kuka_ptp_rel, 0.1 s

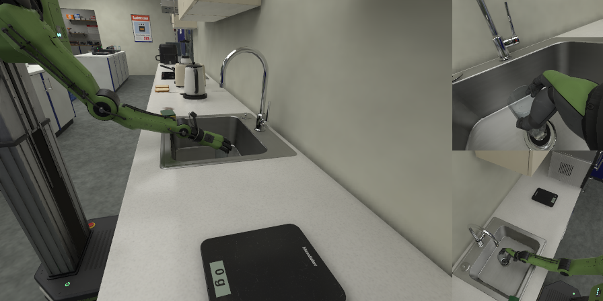R joints 26 -6 46 -15 55, 686 -56 848, 46 58 -67, 78 -62 0, 60, tips 14 9 125, 21 83 125, 4 86 125, -13 81 122. Torso joints 828. Camera 470 -942 1288, 23 86 -46, 97 -25 3

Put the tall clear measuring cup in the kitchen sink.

PTP_REL {A1 0.08, A2 0.04, A3 -0.27, A4 0.19, A5 0.03}
GRIP(45.2)
